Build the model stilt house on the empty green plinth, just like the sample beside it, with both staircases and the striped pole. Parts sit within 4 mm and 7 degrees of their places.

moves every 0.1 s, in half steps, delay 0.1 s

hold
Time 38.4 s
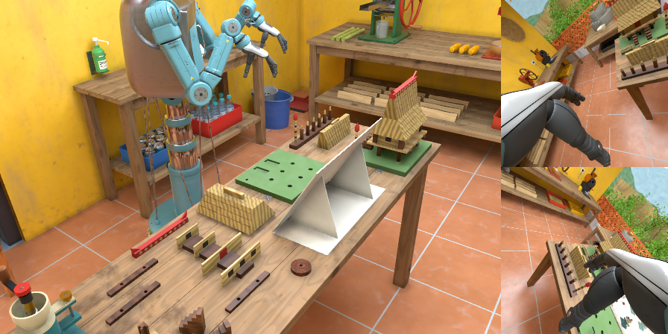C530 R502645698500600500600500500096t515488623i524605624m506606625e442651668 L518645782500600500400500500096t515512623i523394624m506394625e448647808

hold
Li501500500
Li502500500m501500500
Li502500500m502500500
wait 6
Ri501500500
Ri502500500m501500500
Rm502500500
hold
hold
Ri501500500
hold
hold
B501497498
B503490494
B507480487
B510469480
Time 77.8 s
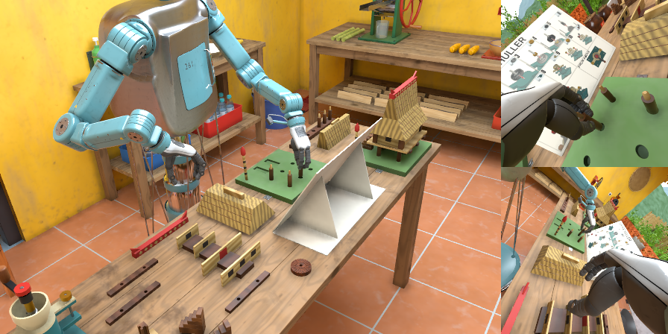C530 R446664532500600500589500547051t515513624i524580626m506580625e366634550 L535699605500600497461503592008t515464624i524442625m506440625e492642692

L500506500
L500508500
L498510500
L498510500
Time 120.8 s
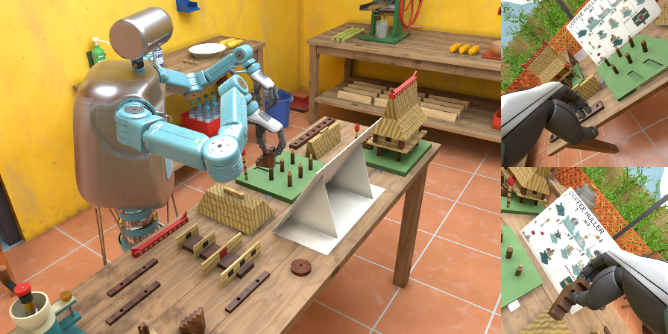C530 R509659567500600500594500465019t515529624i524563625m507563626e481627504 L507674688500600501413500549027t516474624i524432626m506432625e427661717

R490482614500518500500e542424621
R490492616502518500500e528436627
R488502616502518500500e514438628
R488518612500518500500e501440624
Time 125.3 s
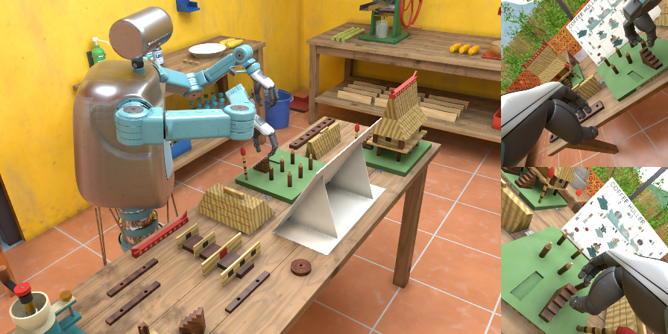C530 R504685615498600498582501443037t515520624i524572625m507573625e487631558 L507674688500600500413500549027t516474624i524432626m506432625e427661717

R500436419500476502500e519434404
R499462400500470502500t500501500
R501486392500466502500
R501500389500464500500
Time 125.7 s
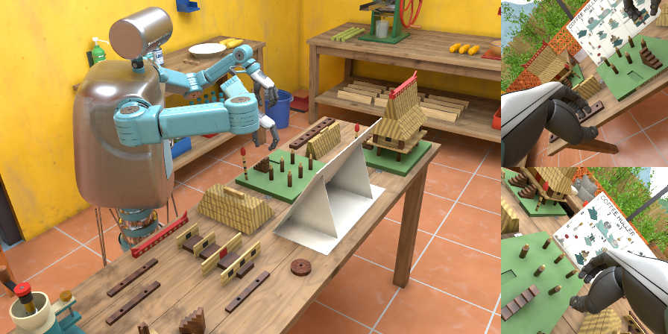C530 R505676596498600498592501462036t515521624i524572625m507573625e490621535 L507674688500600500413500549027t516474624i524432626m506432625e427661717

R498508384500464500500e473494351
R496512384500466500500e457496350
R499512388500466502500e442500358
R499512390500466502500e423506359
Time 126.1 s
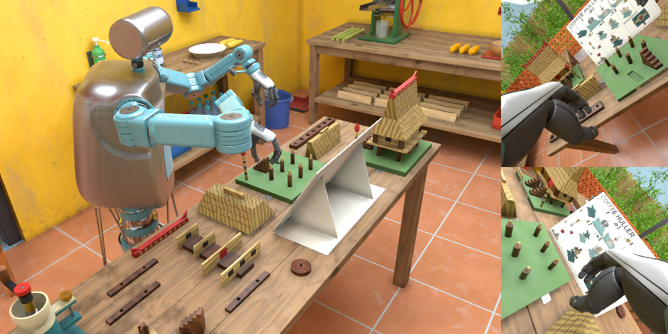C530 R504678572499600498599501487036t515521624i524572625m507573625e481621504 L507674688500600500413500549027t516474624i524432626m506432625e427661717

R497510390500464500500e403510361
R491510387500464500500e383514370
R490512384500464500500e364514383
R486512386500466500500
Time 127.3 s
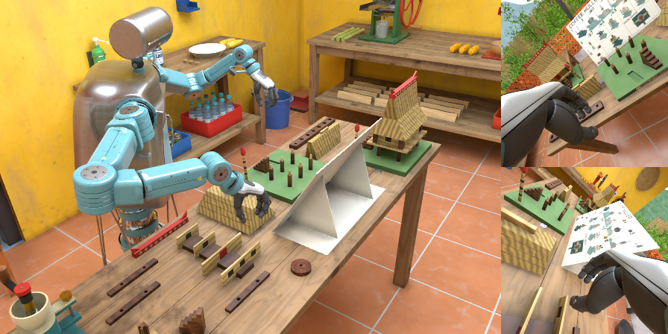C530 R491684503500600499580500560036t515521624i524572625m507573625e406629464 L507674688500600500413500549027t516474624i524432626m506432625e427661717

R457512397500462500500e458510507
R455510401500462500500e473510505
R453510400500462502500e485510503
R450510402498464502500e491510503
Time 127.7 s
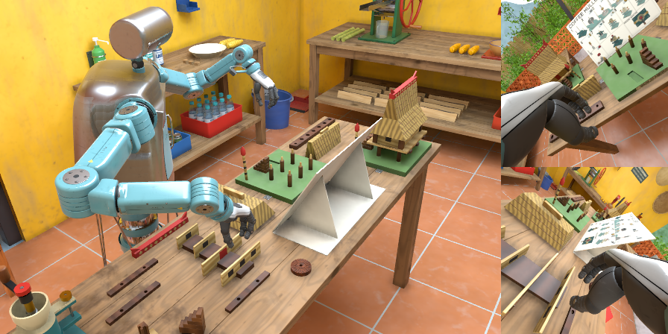C530 R482687482501600500562499579036t515521624i524572625m507573625e399632465 L507673688500600500413500549027t516474624i524432626m506432625e427661717

R450508402498464502500e502508500
R450510402500464502500e513506498
R450512402500464502500
R448512402498462502500
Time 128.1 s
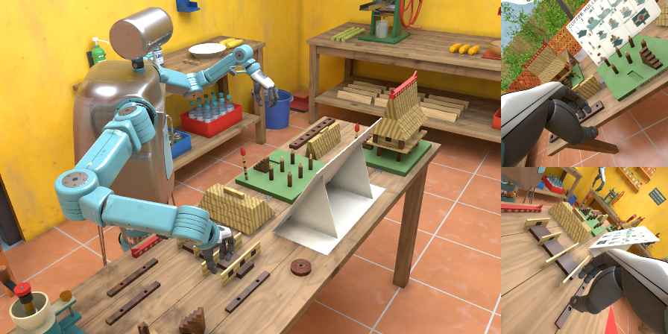C530 R471689462501600501540499592036t515521624i524572625m507573625e400633465 L507674688500600500413500549027t516474624i524432626m506432625e428661717

R448510404497462504500
R451516410497466504500
R461522422497472504500
R476528449497480504500
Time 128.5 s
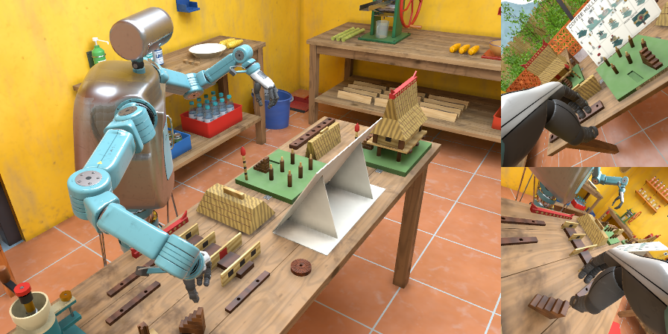C530 R461692443501600501518499598036t515521624i524572625m507573625e409632463 L507674688500600500413500549027t516474624i524432626m506432625e428661717

R492532476
R499522492498496502500
hold
hold
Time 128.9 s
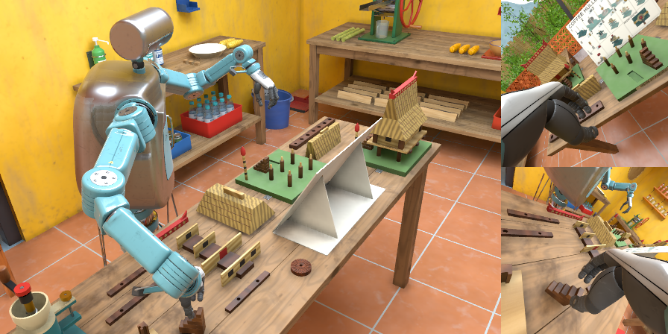C530 R460696440500600500513499599036t515521624i524572625m507573625e413632463 L507674688500600500413500549027t516474624i524432626m506432625e428661717

hold
R500526502
R498548502498500502500t500502500i500498500m500498500
R498552500t500505500i500496500m500495500
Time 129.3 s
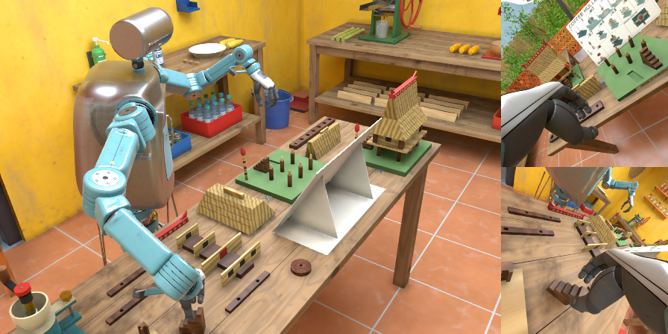C530 R459701440500600500514500599035t515522624i524571625m507572625e414632463 L507674688500600500413500549027t516474624i524432626m506432625e428661717

R500542500
R500524500t500504500i500496500m500495500
R500508500t500504500i500496500m500495500
Ri500496500m500495500
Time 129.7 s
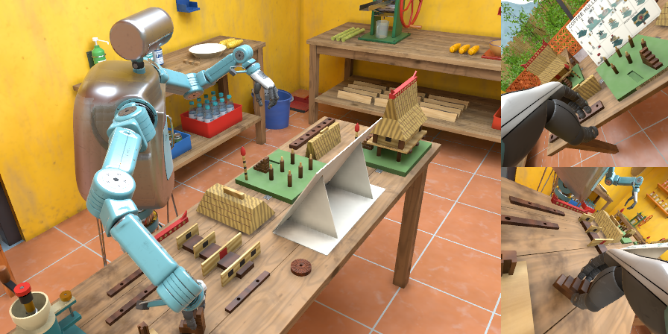C530 R459707440499600499513501599024t515527624i524566625m507566625e417633463 L507674688500600500413500549027t516474624i524432626m506432625e428661717

Rt500504500i500496500m500495500
Rt500499500i500496500m499500500
Rt500504499i500499500m499498499
Rt501511497i499497499m499495498
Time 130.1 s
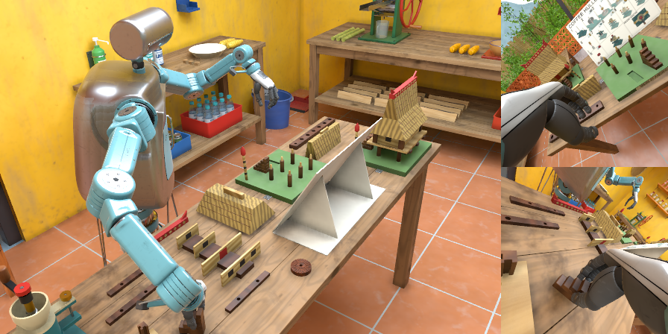C530 R459707440500600499513501599022t515527624i524563625m506564625e417633463 L507674688500600500413500549027t516474624i524432626m506432625e428661717

Rt502518495i499494498m500492497
Rt502518495i499493498m500492497
R502484502t501518495i499492498m500491497
R503454507
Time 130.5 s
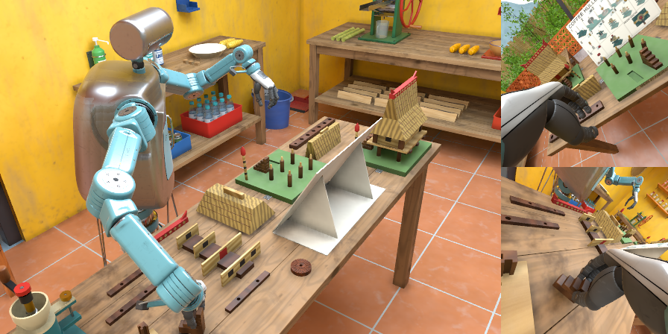C530 R459706440500600499513501599019t516530624i524564625m506564625e416633463 L507674688500600500413500549027t516474624i524432626m506432625e428661717

R510432524t501517495i498491497
R522426551500504500500
R533436577500506500500
R542456595502508500500e463506504
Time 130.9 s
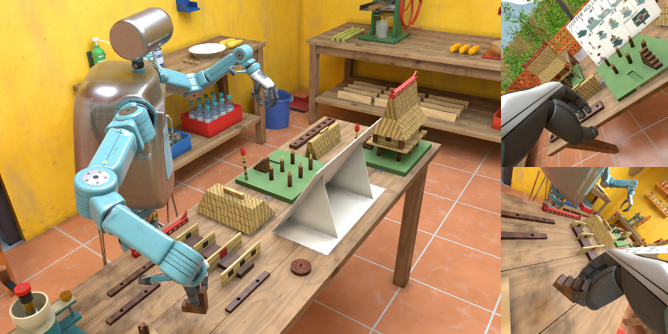C530 R464692450500600498516502599019t515530624i523564625m507563625e407631464 L507674688500600500413500549027t516474624i524432626m506432625e428661717

R547474604502508500500
R548480606502508500500
R546478608502508500500
R544476605502510498500
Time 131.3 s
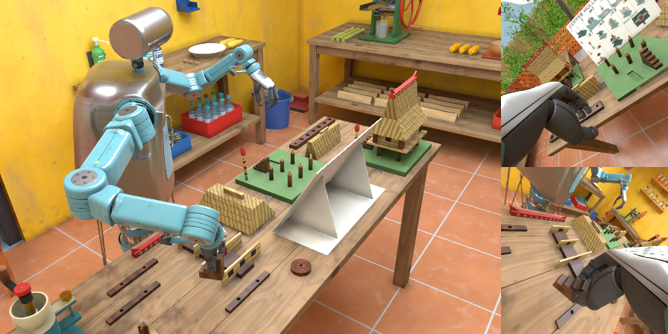C530 R473686471499600498521502598019t515530624i523564625m507563625e405631464 L507674688500600500413500549027t516474624i524432626m506432625e427661717

R545478601502510498500
R547480602502508498500
R546482606504508499500e538500494
R544482609504508501500
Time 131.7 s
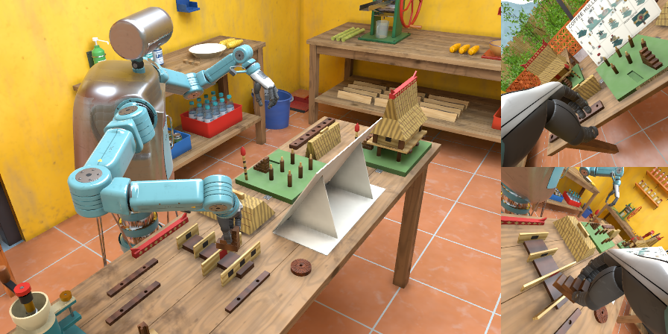C530 R483682492500600499527501596019t515530624i523564625m507563625e409630463 L507674688500600500413500549027t516474624i524432626m506432625e427661717

R542484609502508500500
R542486609502508498500
R540490609502508498500
R539490611502510500500
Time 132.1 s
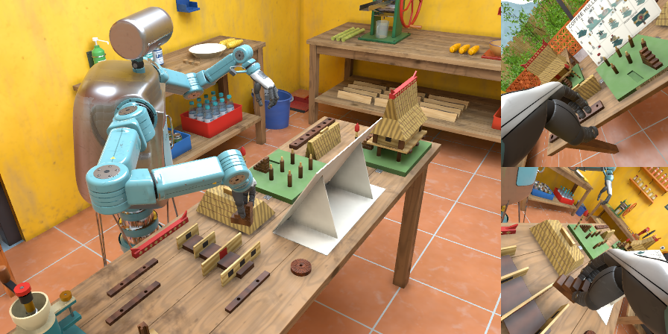C530 R491679515499600499533501594019t515530624i523564625m507563625e421628463 L507674688500600501413500549027t516474624i524432626m506432625e427661717

R539490612502510500500
R537488614502508498500
R535490614500508498500
R531492615500508498500e597480537
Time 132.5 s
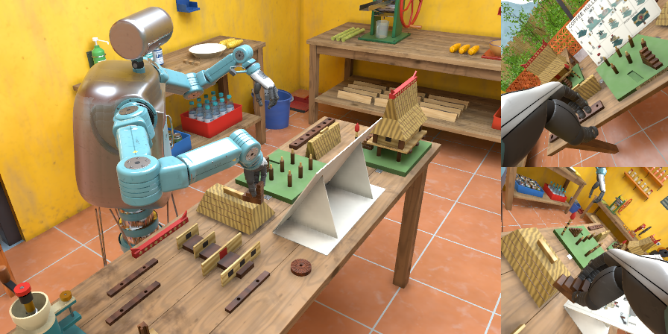C530 R499676538499600499539501592019t515530624i523564625m507563625e439625467 L507674688500600501413500549027t516474624i524432626m506432625e427661717

R527496614502508500500t500517495m499491496e596476545
R525496612502510500500
R523496612500510498500
R523500614500508498500
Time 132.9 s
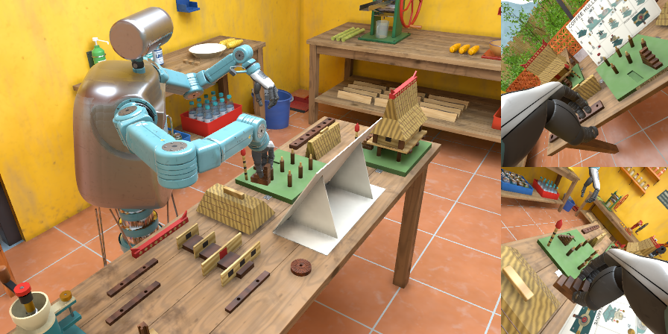C530 R504675562499600499545501589019t515530624i523563625m506563625e459620478 L507674688500600501413500549027t516474624i524432626m506432625e428661717

R521500613502508498500
R519500613502510500500e580482589
R516502615500510500500
R516506617500508498500
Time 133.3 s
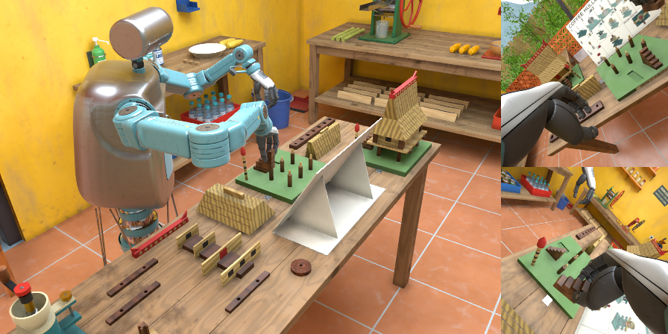C530 R508675585499600500550501586019t515530624i523563625m506563625e475617495 L507674688500600501413500549027t516474624i524432626m506432625e427661717

R516508615500508498500
R517506613500508498500e550498610
R516508615500510500500e541498613
R516514617500510498500e533504615
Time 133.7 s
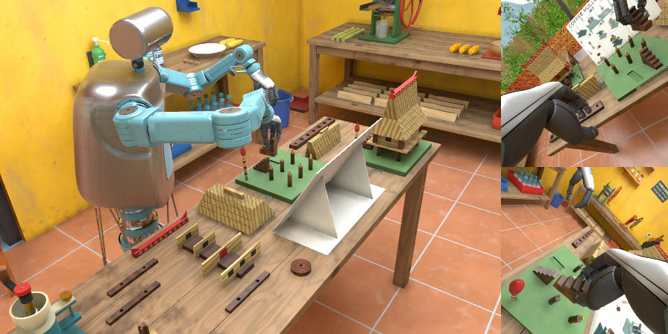C530 R511676609499600500555501583019t515530624i523563625m506563625e486617517 L507674688500600501413500549027t516474624i524432626m506432625e427661717

R515532608500508498500e523518612
R513554598500506498500e515532602
R511576575500506498500
R507590550
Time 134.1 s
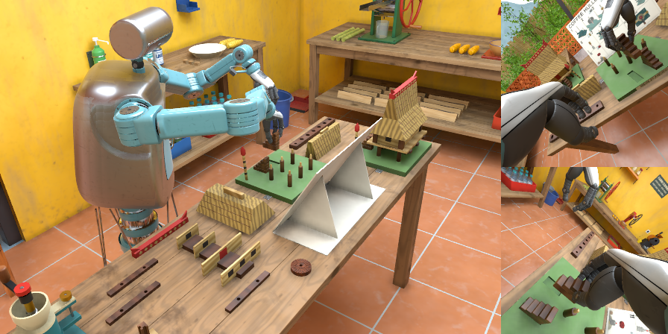C530 R513686629499600500560500580019t515529624i523563625m506563625e490623538 L507674688500600501413500549027t516474624i524432626m506432625e428661717

R505586527500502498500
R504566511
R502540502
R500518500
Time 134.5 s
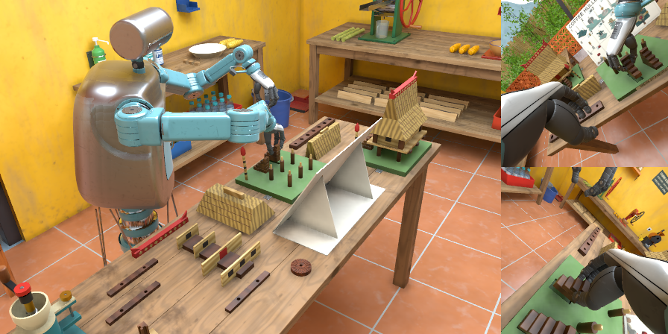C530 R513700633500600500560500580019t515529624i523563625m506563625e490632543 L507674688500600500413500549027t516474624i524432626m506432625e428661717

hold
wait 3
R500502502
R501504504
R501508504
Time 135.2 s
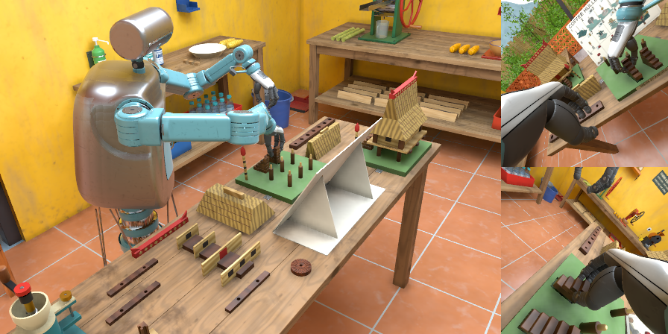C530 R513700633500600500560500580019t515529624i523563625m506563625e489632544 L507674688500600500413500549027t516474624i524432626m506432625e427661717

R500510502
R498510500
R500510500e500500502
R500510500e500500502
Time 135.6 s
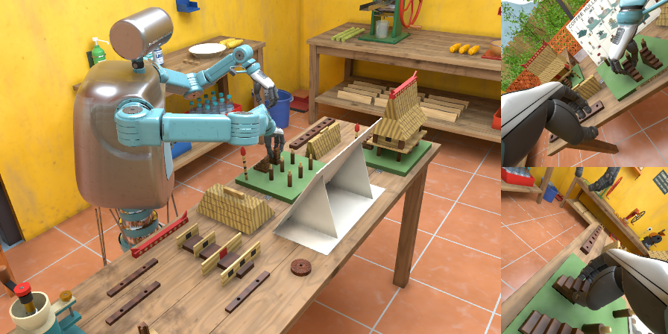C530 R513702634500600500560500580019t515529624i523563625m506563625e489633545 L507674688500600500413500549027t516474624i524432626m506432625e428661717

R500510500e498502498
R500510500
R500506500
hold
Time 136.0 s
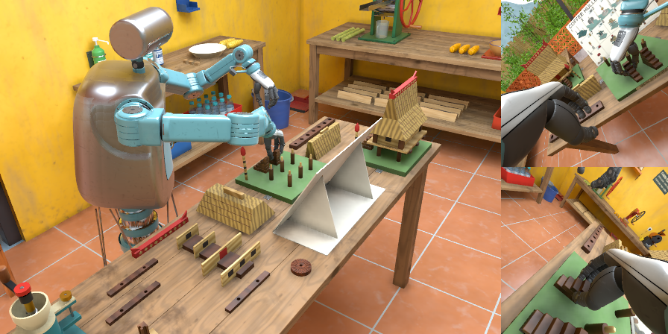C530 R513704634500600500560500580018t515529624i523563625m506563625e489634545 L507673688500600500413500549027t516474624i524432626m506432625e427661717

hold
Rt500509498i500496499m500496499
R500504500t501500500i500500501m500500501
Rt500499500i500501500m500501500
Rt500499500i500502500m500502500
Rt500499499i500502499m500502499
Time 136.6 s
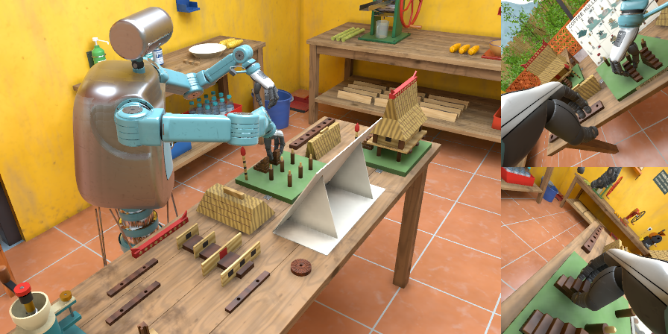C530 R513704634500600500560500580022t515527625i523565625m506565625e489634545 L507674688500600500413500549027t516474624i524432626m506432625e427661717

R500494500t500498500i500503500m500503500
R500470500t500494500i500506500m500507500
R500440498
R501410492i500504500e503444482
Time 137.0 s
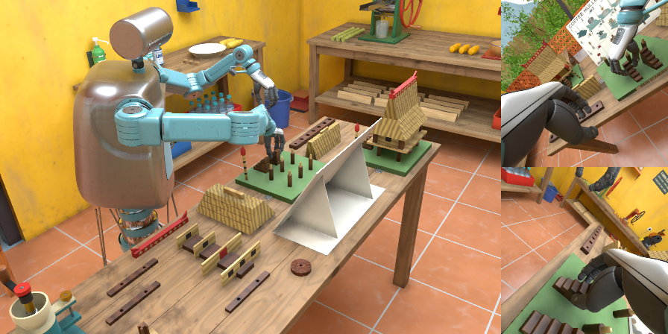C530 R513698634500600500560500580033t514523624i523570625m506571625e490631544 L507674688500600500413500549027t516474624i524432626m506432625e427661717

R499394482500504500500t501502500i500499500m500498500e503434474
R493404456500512500500e499434449
R488426427500520500500
R486458404500528500500t500501500
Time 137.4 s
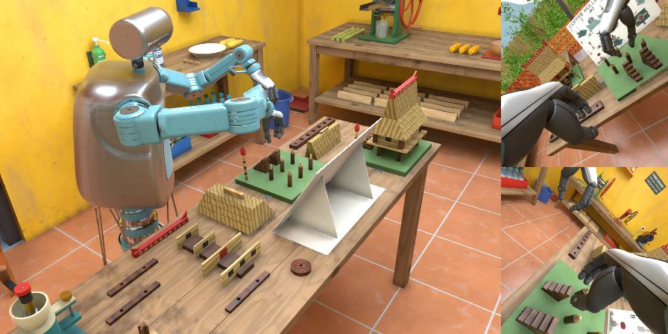C530 R512679625501600501566499575030t515524624i523569625m506569625e489618534 L507674688500600500413500549027t516474624i524432626m506432625e427661717

R486486394500530502500
R485506390500532502500
R483514387498532502500e477500413
R484518385498532502500e471502414
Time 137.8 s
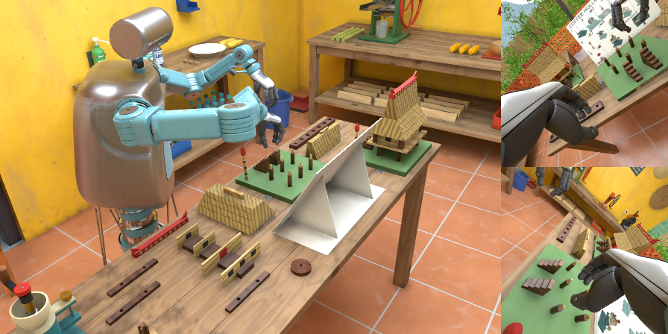C530 R509678602501600501581499558030t515524624i523569625m506569625e486617515 L507674688500600500413500549027t516474624i524432626m506432625e427661717

R484520383500532500500e463508410
R484522381500532500500e455514409
R485522380498532502500e449516412
R484518381498532502500e440514412
